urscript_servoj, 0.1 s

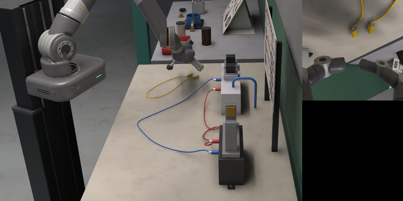R joints -74 40 -18 118 116 37 140, 330 586 83, 7 69 -72, -91 35 24, 21, tips 0 -23 158, 30 122 160, 0 21 160, -30 125 157. Torso joints 797. Base. Camera 1384 -1234 962, -53 72 -45, 83 55 -8
servoj([-1.2833, 0.6908, -0.3198, 2.0533, 2.0274, 0.6457, 2.4515])
rq_move(220)
set_thumb([0.000, -0.023, 0.158])
set_index([0.030, 0.122, 0.160])
set_middle([0.000, 0.021, 0.160])
set_ring([-0.030, 0.125, 0.157])
set_torso([0.797])
set_base([0.000, 0.000, 0.0000])

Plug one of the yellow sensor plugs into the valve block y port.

servoj([-1.3163, 0.7360, -0.3200, 2.0160, 2.0328, 0.6383, 2.3691])
set_index([0.030, 0.125, 0.156])
